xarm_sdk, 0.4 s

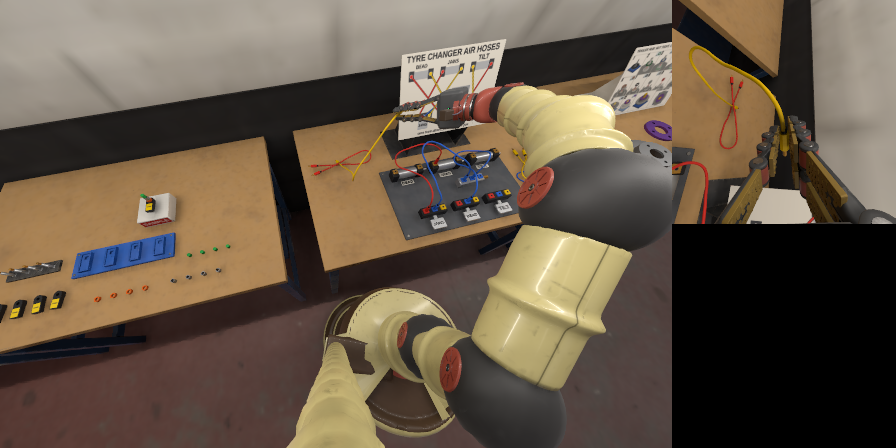R 675 108 370, 36 80 -49, 46 30 83, 12. Base. Camera 38 202 864, 41 8 -91, 18 -98 0
arm.set_servo_cartesian([674.6, 107.9, 370.0, 120.4, -15.0, 147.2])
arm.set_gripper_position(76)
base.move(0.0, 0.0, 0.0)

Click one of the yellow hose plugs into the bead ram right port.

arm.set_servo_cartesian([697.7, -0.4, 322.7, 116.6, -42.5, 124.3])
arm.set_gripper_position(3)
base.move(-0.1, -0.1, 0.0)
